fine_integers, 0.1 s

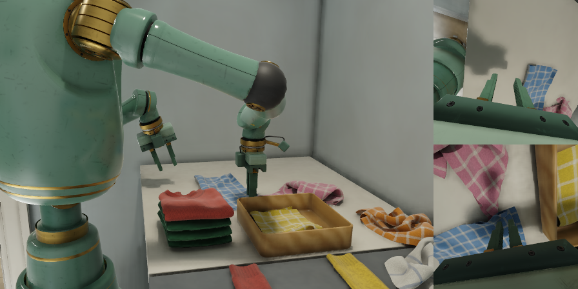R 457 -206 837, 0 0 -100, -45 -89 0, 13. L 344 68 870, 33 -3 -94, 86 -39 32, 36. Base. Camera -233 -977 1222, 58 78 -24, 81 -59 1
45734,-20580,83678,30548,-7212,-40,1254,34408,6802,87013,24209,15975,3883,3605,0,0,0

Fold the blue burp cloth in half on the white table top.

45876,-20679,83932,29971,-9326,-50,1500,34409,6811,87008,24210,15975,3881,3605,13,12,-1
